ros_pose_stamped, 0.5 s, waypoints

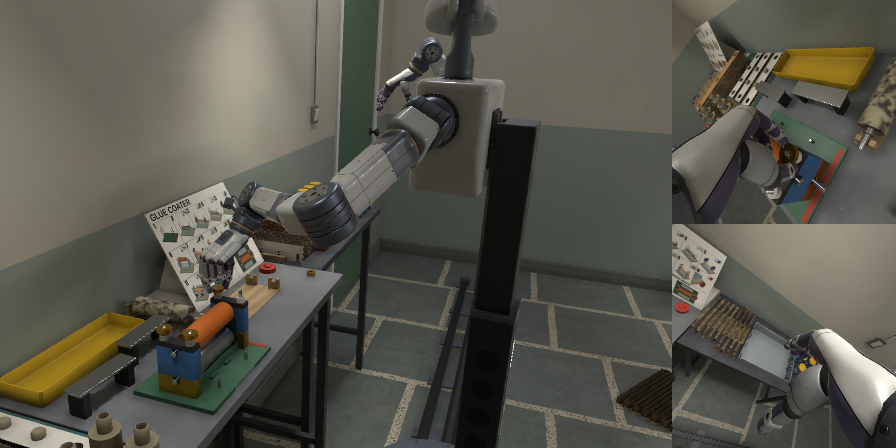R 340 -423 515, 0 0 -100, 100 0 0, 96, tips 15 -12 123, 21 106 124, 4 106 125, -13 107 122, -28 104 102. L 478 425 161, 0 0 -100, -42 -91 0, 12, tips 14 -29 124, 16 -67 126, 6 -44 70, -10 -42 62, -22 -40 57. Base. Camera -241 1412 701, 37 -88 -30, -91 -40 4
right_pose: {position: {x: 0.3400, y: -0.4225, z: 0.5153}, orientation: {x: 0.707, y: 0.707, z: 0.000, w: 0.000}}
right_gripper: {position: 0.0960}
right_thumb: {thumb_x: 0.0150, thumb_y: -0.0120, thumb_z: 0.1231}
right_index: {index_x: 0.0211, index_y: 0.1057, index_z: 0.1242}
right_middle: {middle_x: 0.0040, middle_y: 0.1062, middle_z: 0.1253}
right_ring: {ring_x: -0.0125, ring_y: 0.1067, ring_z: 0.1216}
right_little: {little_x: -0.0281, little_y: 0.1044, little_z: 0.1022}
left_pose: {position: {x: 0.4778, y: 0.4245, z: 0.1607}, orientation: {x: 0.977, y: -0.213, z: -0.001, w: 0.002}}
left_gripper: {position: 0.0119}
left_thumb: {thumb_x: 0.0135, thumb_y: -0.0287, thumb_z: 0.1245}
left_index: {index_x: 0.0163, index_y: -0.0668, index_z: 0.1257}
left_middle: {middle_x: 0.0063, middle_y: -0.0444, middle_z: 0.0698}
left_ring: {ring_x: -0.0096, ring_y: -0.0420, ring_z: 0.0618}
left_little: {little_x: -0.0215, little_y: -0.0404, little_z: 0.0566}
base: {forward: 0.0000, left: 0.0000, turn_left: 0.000}

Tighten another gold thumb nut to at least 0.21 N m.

right_pose: {position: {x: 0.3396, y: -0.4224, z: 0.5147}, orientation: {x: 0.707, y: 0.707, z: 0.000, w: 0.000}}
left_pose: {position: {x: 0.4779, y: 0.4245, z: 0.1608}, orientation: {x: 0.977, y: -0.215, z: -0.001, w: 0.001}}
left_gripper: {position: 0.0000}
left_thumb: {thumb_x: 0.0080, thumb_y: -0.0465, thumb_z: 0.1213}
left_index: {index_x: 0.0226, index_y: -0.0500, index_z: 0.1217}
left_middle: {middle_x: 0.0062, middle_y: -0.0445, middle_z: 0.0696}
left_ring: {ring_x: -0.0097, ring_y: -0.0420, ring_z: 0.0609}
left_little: {little_x: -0.0211, little_y: -0.0404, little_z: 0.0557}
base: {forward: 0.0000, left: 0.0002, turn_left: 0.000}
